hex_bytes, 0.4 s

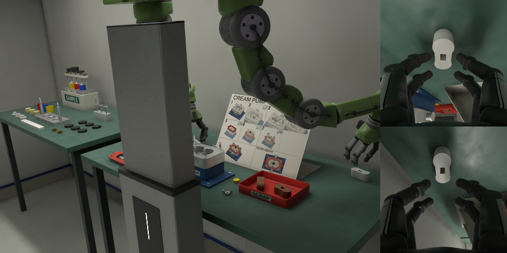R 578 541 1269, -18 93 33, -88 0 -48, 40, tips 18 -28 147, 18 28 147, -18 28 147, -18 -28 147. L -7 578 1702, 15 93 -35, 92 0 38, 39, tips 18 27 146, 18 -28 146, -18 -28 147, -18 28 146. Base. Camera 1465, -2 29 96, 100 7 0

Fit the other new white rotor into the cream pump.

8028057FC800800800ADF800800800800800800800800800800800800812800841800800800D058007C68008008278008008318018007C6801800800800
